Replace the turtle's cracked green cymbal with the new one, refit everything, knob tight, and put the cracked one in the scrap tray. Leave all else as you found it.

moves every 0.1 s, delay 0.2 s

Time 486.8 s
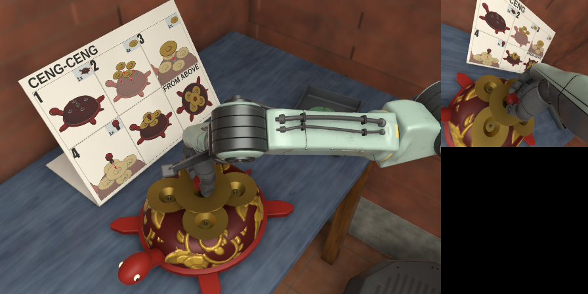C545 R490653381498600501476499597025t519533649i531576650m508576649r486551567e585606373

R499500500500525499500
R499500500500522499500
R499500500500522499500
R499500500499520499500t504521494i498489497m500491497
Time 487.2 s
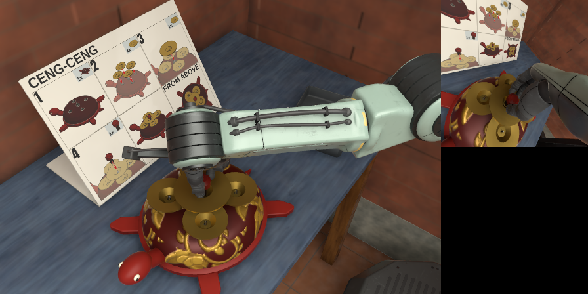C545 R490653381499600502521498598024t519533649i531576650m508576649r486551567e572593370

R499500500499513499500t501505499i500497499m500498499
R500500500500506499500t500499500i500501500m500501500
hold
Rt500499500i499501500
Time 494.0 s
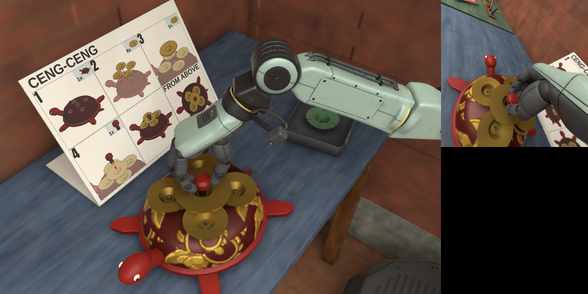C545 R490653382499600498400499492024t519534648i532577650m507577649r486552567e602617389

R500500499501532500500
R499500499501533499500
R499501500501535499500
R499501500501536499500
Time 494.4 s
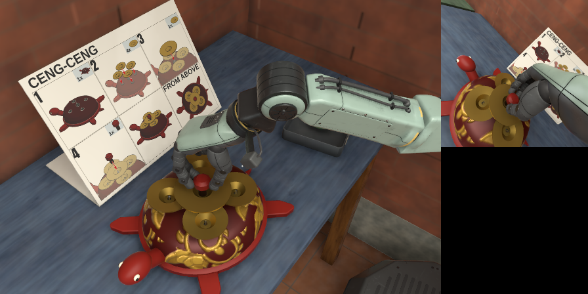C545 R490653382498600499409498541024t519534648i532577650m507577649r486552567e603618384

R499501500501537499500
R499501499501538499500t506532489i497482494
R499501499501538499500
R499501500500537499500
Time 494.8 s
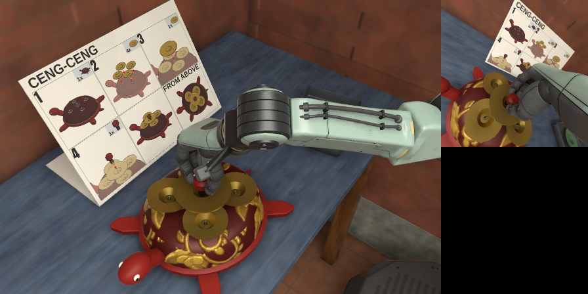C545 R490653381498600500444498583024t519534648i532577650m507576649r486552567e595613377

R499501500500536499500
R499501499500535498500
R499500500500529498500
R499500500500524499500
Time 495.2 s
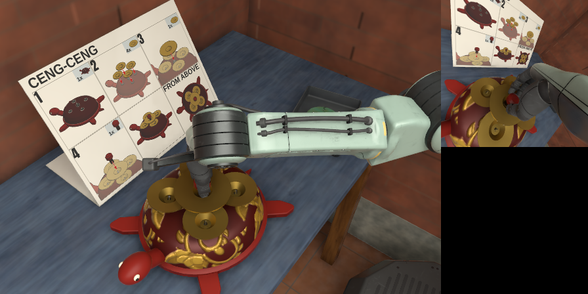C545 R490653381498600501496498600024t519534648i532576650m507576649r486552567e581603372

R499501500500522499500
R499501500499521499500
R500500500499518499500t504520495i497489497m500492497
R500500500500512499500t501503500i499498500m500498500
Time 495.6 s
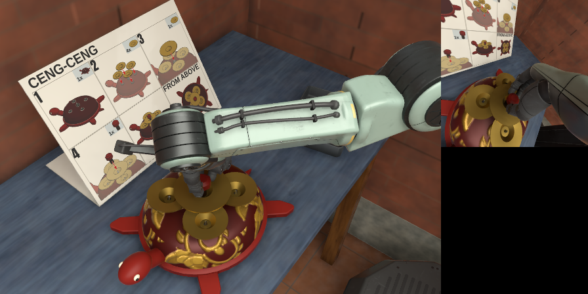C545 R490653381499600502533498594024t519534648i532576650m507577649r486552567e568589370

R500500500500506499500t500499500i500501500m500501500
hold
Rt500500499i500501499m500501499
Rt501500500
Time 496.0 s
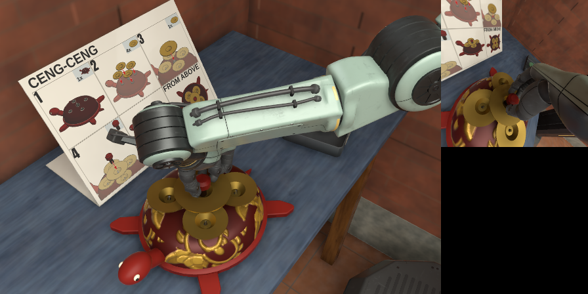C545 R490653381500600502548498588028t518532649i532578651m507578650r486552567e562580369

Rt501497500i500504500m500504500
Rt501493500i500509500m500509501r500498505
Rt501493500i499509500m501510501r500499506
Rt500496500i499505500m501505500r500499506
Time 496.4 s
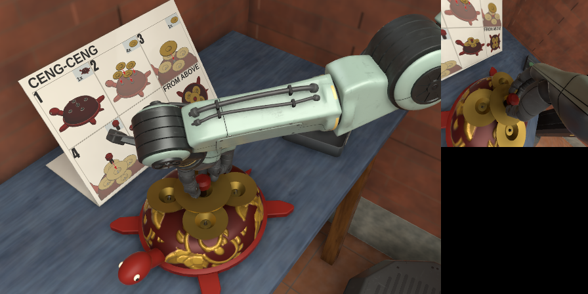C545 R490654381500600502548498588032t519530649i532581650m507581649r486552567e561580369

Rt501500500i499501500r500499507
R500500500500497500500t500501500
R500500500500489500500i500499500m500499500r500498505
R501501500500482500500
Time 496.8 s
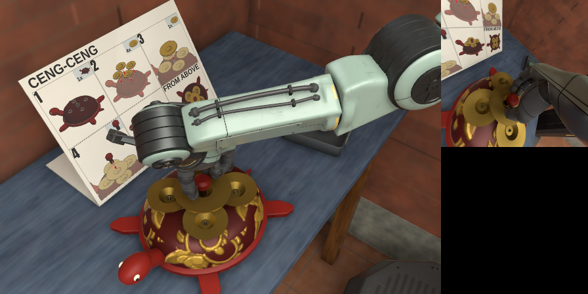C545 R490653381500600502547498588044t519525649i531588650m508588649r486550576e561580369

R501500500500479500500
R501500500500479500500r500500501
R500500500500476500500
R500501500500471500500
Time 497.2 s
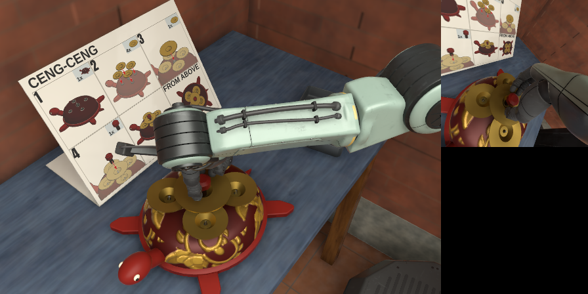C545 R490653381500600502522498598043t519525649i531587650m508587649r486548579e569591370

R500501500500467501500
R501500500500465501500
R501500501500462500500
R500500501500461501500
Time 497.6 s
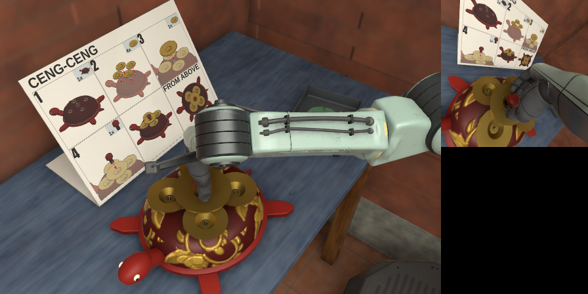C545 R490654381500600501477499597043t519525649i531587650m508587649r486548580e582603372

R500500500500462501500
R500501500500463501500
R500501500499464500500
R500500501499466500500
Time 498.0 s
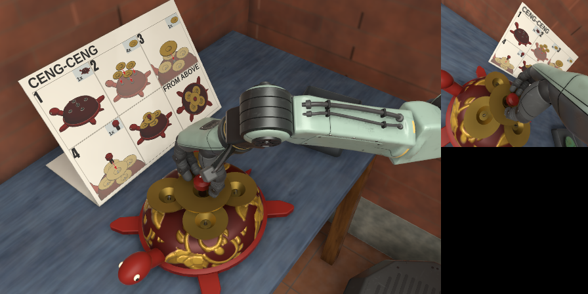C545 R490653381499600502427498568043t519525649i531587650m508587649r486548580e596614378

R500500501499467501500
R500501501499467501500
R500501500499468500500
R499500500499468500500
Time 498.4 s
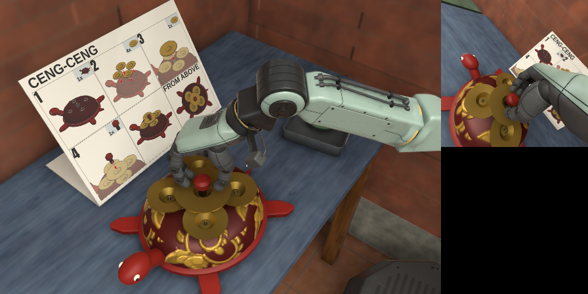C545 R490653382499600501402498522043t519525649i531587650m508587649r486548580e603618384

R499500500499468500500
R499500501498467500500
R500500501498467499500
R499500501499467499500
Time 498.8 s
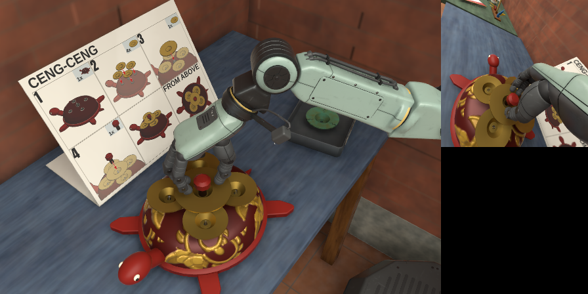C545 R490653382498600501404498473043t519525649i531587650m508587649r486548580e602617389

R500500500499465499500
R500500500499463499500
R499500500499463499500
R500500500499463499500
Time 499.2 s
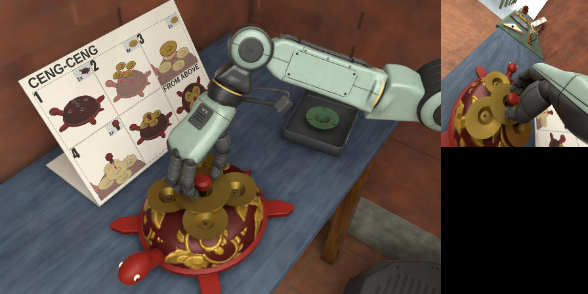C545 R490654382499600500430499428043t519525649i531587650m508587649r486548580e593612394

R500499500499464499500
R500499500499469499500
R500498500499473499500
R500499500500475499500
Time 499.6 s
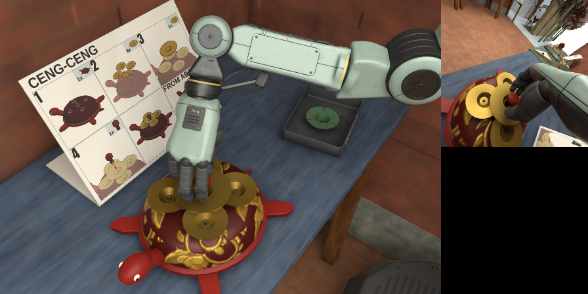C545 R489654382499600499478499402043t519525649i531587650m508587649r486548580e578601398

R499499500500476499500t500501500i500499500
R500499500500480500500t500504500i500495500m500496500
R500499500500485500500t500508500i500492500m500493500
R501500500500492500500t500510500i500490500m500490500
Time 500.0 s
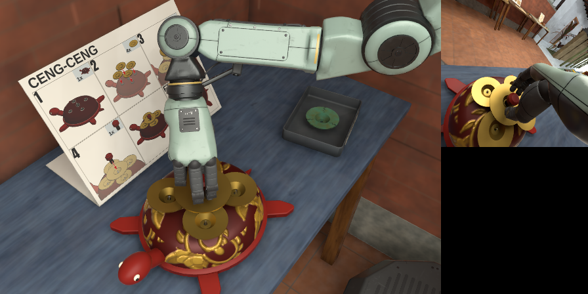C545 R489654381500600498515498401042t519526649i531586650m508587649r486548580e565587399

R500499500500497500500t500510500i500495500m500490500
Rt500498500m500496500
Rt501509498i499495499m500497499r500500499
R500500500t502521494i498489497m499492496r500500496
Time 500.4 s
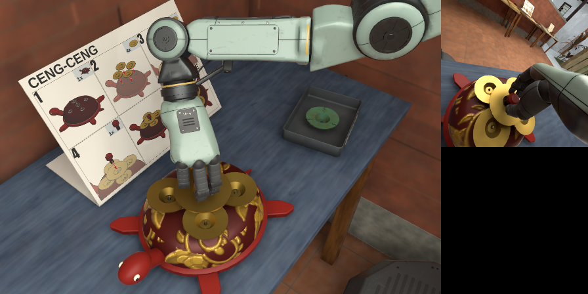C545 R489654381500600498526498404028t519532649i531578650m508578650r486548580e560580399

R500500500501501500500t503533489i498485495m499487494
R500500500500507500500r500500496
R500500500500515500500t504532489i497483495m500485494r500500497
R500499500500520500500i497484495r500500497
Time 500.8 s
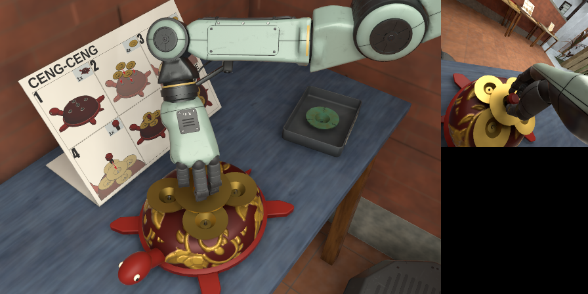C545 R489654381501600499524499403025t519533649i531577650m508577649r486548576e561580399

R500499499500521500500r500501497
R500500499500521500500r500501497
R500500500500524500500
R500500500500530500500r500501497
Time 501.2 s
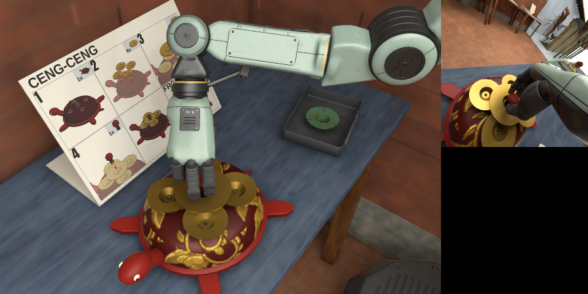C545 R489654381501600499495499400024t519533649i532576650m508577649r486549572e569592399

R500500500500534501500
R500500500500535501500
R500500500500536500500r500501498
R500500499500536500500
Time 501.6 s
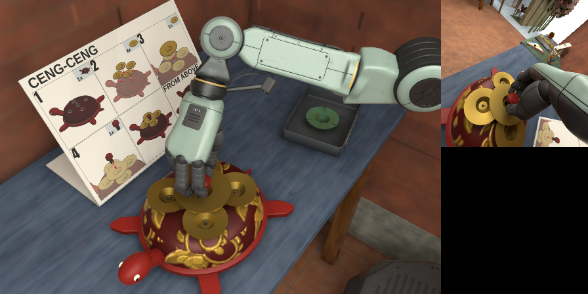C545 R489654382500600498451498413024t519533649i532576650m508577649r486550569e582605398

R500500499500535500500
R500500499500534500500
R500500499501534500500
R500500499501533500500
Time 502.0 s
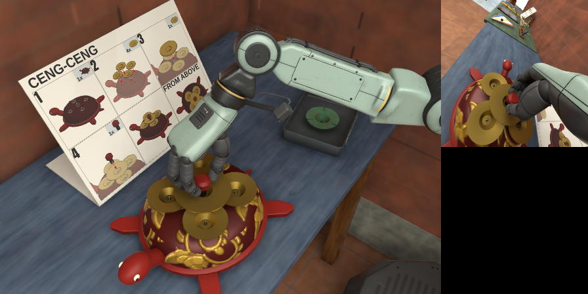C545 R490654382499600498413499451024t519533649i532576650m508577649r486551568e596614393

R500500499501532500500
R500500499501532500500
R500500499501532500500
R499500499501532500500
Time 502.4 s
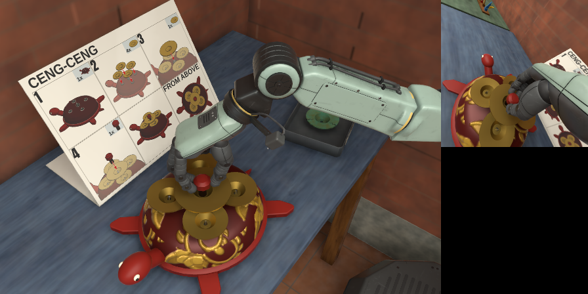C545 R490654382499600499400499499024t519533649i532576650m508577649r486551568e603618388

R499500499501533500500
R499500499501533499500t506533488m499486494r500501500
R499500499500533499500
R499500500500532499500
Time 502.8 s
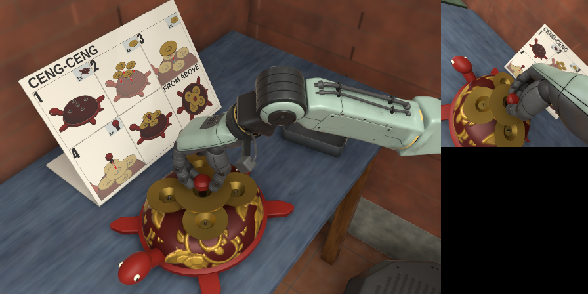C545 R490654382498600500412498547024t518533649i532576650m508577649r486551568e602617383

R500500500501530499500
R499499499501527499500
R499499499501524499500
R500499500500520499500
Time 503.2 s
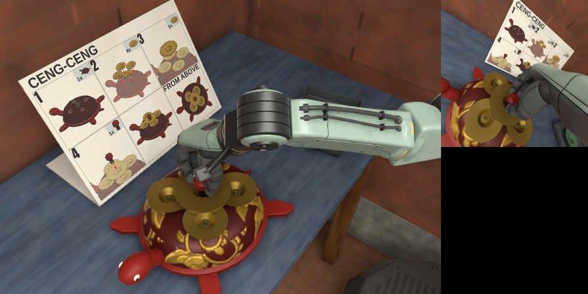C545 R490654381498600501443498582024t519534649i532576650m508577649r486552568e595613377

R500499500500515499500
R500499500500508499500
hold
hold
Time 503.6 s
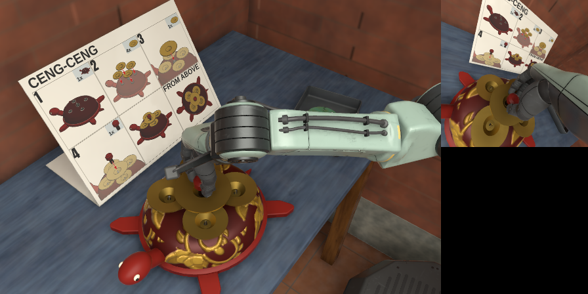C545 R490654381498600501466498594024t518534649i532576650m508577649r486552568e588608374

R500499500500506499500
R500499500500511499500
R500499500500513500500
R500499500500513500500t508532488i496483494
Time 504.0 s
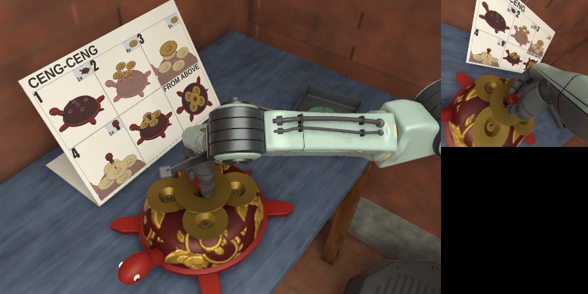C545 R490654381499600501472498596024t518534649i532576650m508577649r486552568e586607373

R501499500500513499500
R501499500500513499500
R501499500500508500500
hold
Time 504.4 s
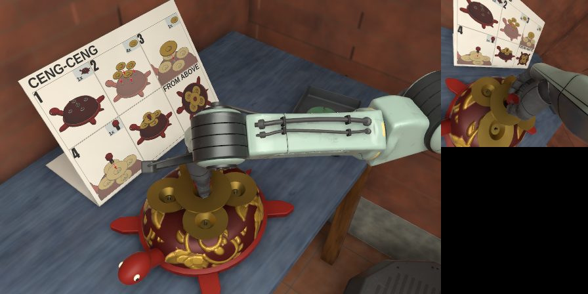C545 R490654381499600502491498600024t517534648i531576650m508578649r486552568e581602372

Rt510532489
hold
R501499500499502499500
R501499501499508500500
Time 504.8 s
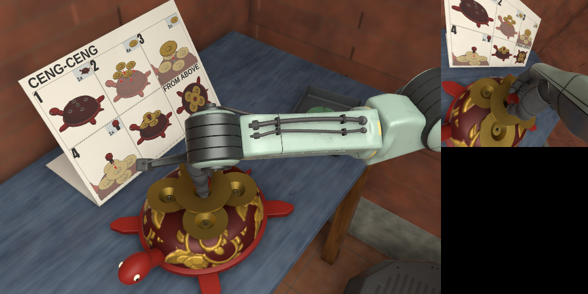C545 R490654381499600502495498600024t518534648i531576650m508578649r486552568e579601371

R501499501500514500500
R501499500500516500500
R501499500500516499500
R501499500500510499500
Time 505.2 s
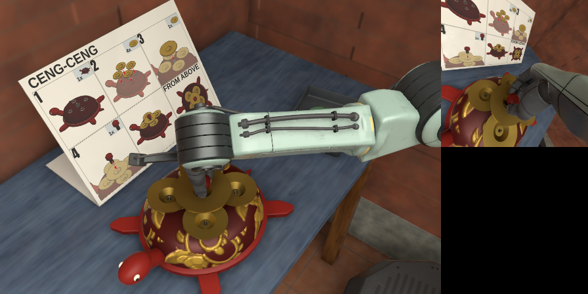C545 R490654381499600502508498600024t518534648i531576650m508577649r486552568e576598371

R502499500500504500500
hold
Rt511532488
R501499500500502500500
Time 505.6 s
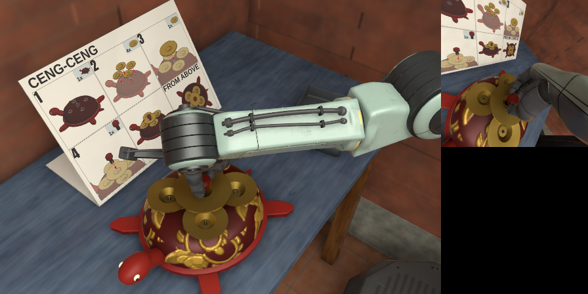C545 R490654381500600502519498598024t517534648i531576650m508577649r486552568e572593370

R501499500500508500500
R501499500499513500500
R500499501499516500500
R500499501500516499500t512532489
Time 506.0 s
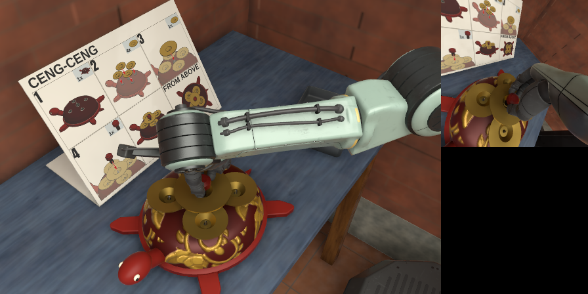C545 R490654381500600502526498596024t517534648i531577650m508577649r486552568e570592370

R501499500500510499500
R501499500499504500500t514533488
hold
hold
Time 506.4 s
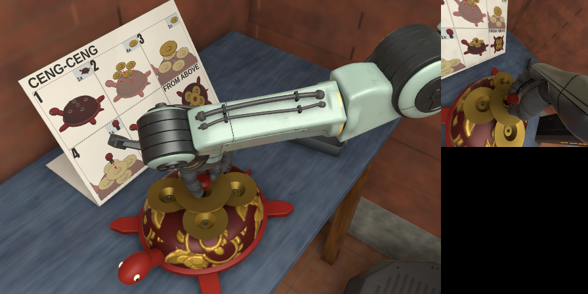C545 R490654381501600502542498591024t516534648i531577650m508577649r486552568e564583369

hold
hold
R500498501t515533488i496482493
R501498501
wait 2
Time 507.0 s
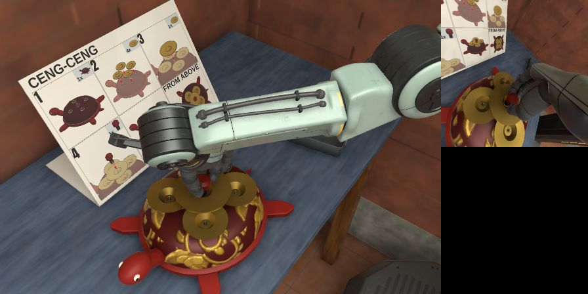C545 R490654381500600501542499591024t516534648i531577650m508577649r486552568e564583370

hold
Rt508517496i498490498m500493498
R500498500500501500500t499500500i500499500m500501500
Rt500499500i500501500
Rm500501500
Rt501500500i500501500m500501500
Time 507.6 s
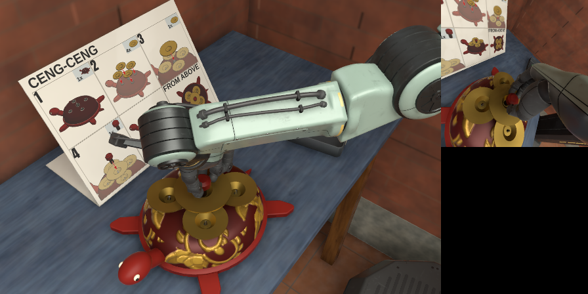C545 R490653381500600502542498591027t516532649i531578650m508577650r486552568e564584370

R500500500500500500500t501500500i500501500
Rt501496500i500505500m500505500r500500501
Rt502492499i499509499m500510499r500498505
Rt503490500i499510500m500512500r500499506
Rt502493500m500508500r500499506
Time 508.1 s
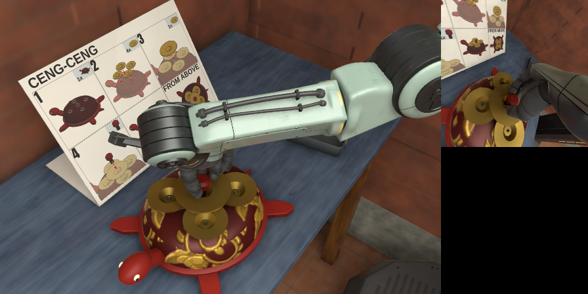C545 R490653381500600501542499591031t517530649i531580650m508580650r486552568e564583370

Rt501497500r500499506
R500498500r500498505
R500490501500499500500r500498504
R500482501500496500500t500499500i500501499m500501500r500499503
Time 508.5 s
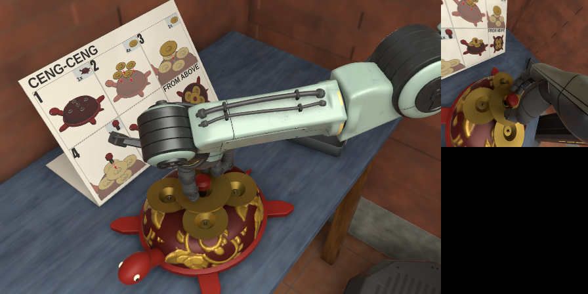C545 R490653381500600501542499591050t519521649i530590650m508591649r486550575e564583370

R501481501500489500500
R502484501500482500500i500501500
R502485500500479500500t500499500i500502500m500501500
R503484500501476500500
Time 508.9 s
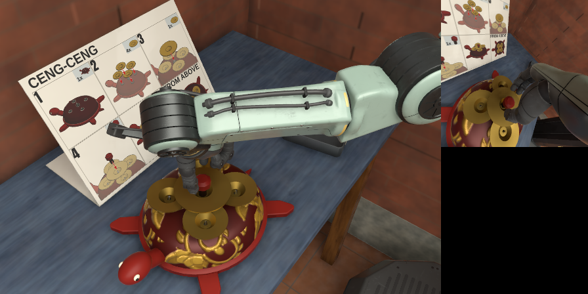C545 R490647381500600501535499594051t519521648i530591649m508592649r486548580e567588370

R503482500501474500500
R504481500500472500500t500498500i500502500m500502500
R504479501500469500500t500499500i500500501m500501500
R505479501500468500500t500497500i500502500m500502500
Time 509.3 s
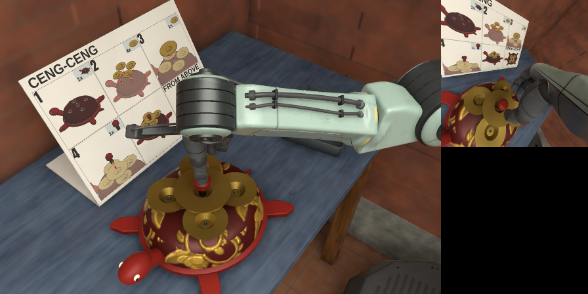C545 R491640381500600501500499600053t519520648i530593650m508592649r486548580e577599371

R504479501500468500500t500499500i501500500m500500501
R504479500501468500500t500498500i500502500m500502500
R505478500500468500500
R505481500500470500500
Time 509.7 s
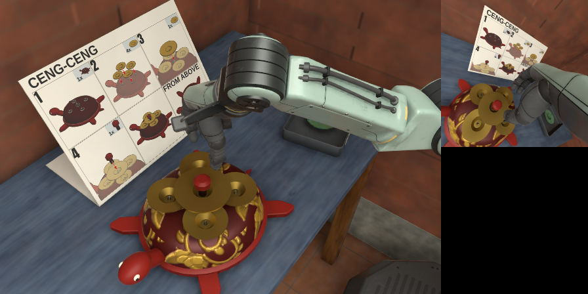C545 R493630382499600501454499589057t519518648i531594650m508594650r486548580e587608374

R505485500500472501500
R504491501500481501500
R502496501499492500500
hold
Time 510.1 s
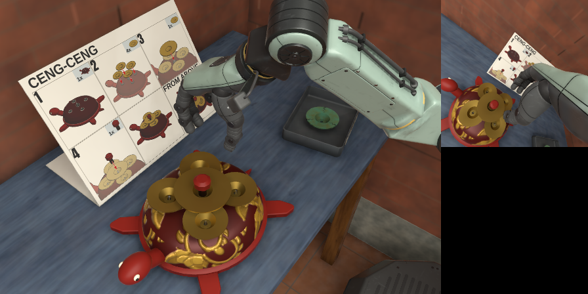C545 R495622382498600501419498559059t519517648i530595650m508596650r486548580e593612379

hold
hold
hold
hold
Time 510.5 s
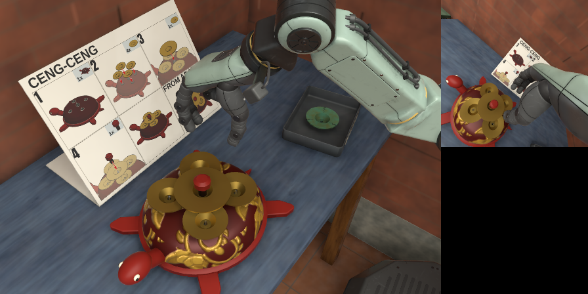C545 R495621382498600500415498553059t519517648i530595650m508596650r486548580e594613380

R500501500
hold
hold
hold
